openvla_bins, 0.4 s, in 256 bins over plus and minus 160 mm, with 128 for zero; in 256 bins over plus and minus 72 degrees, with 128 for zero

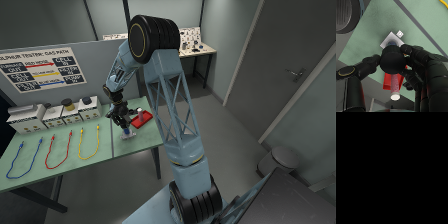R -307 71 950, -1 73 69, -83 -38 40, 51, tips 0 -37 176, 30 26 176, 0 38 178, -30 26 177. Camera 1661, 0 -73 -69

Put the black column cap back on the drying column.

128 128 129 128 183 180 61 128 128 128 128 128 128 128 128 128 128 128 128
